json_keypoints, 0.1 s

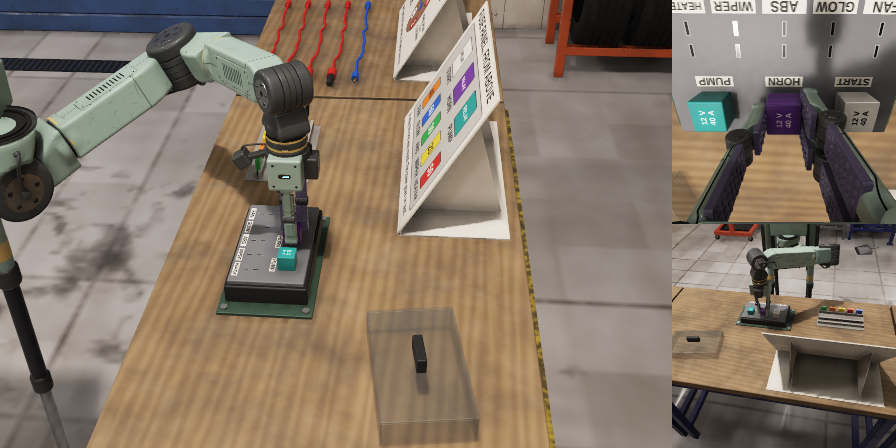R 697 -89 957, 1 0 -100, 11 99 0, 27. Base. Camera 771 -1219 1757, 0 82 -58, 100 -1 -2
{"arm": {"points": [696.6, -88.8, 1077.2, 695.0, -112.3, 957.2, 700.0, -65.7, 957.2]}, "base": [0.0, 0.0, 0.000]}

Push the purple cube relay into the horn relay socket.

{"arm": {"points": [697.1, -89.0, 1069.2, 695.4, -108.1, 949.2, 699.5, -69.8, 949.2]}}
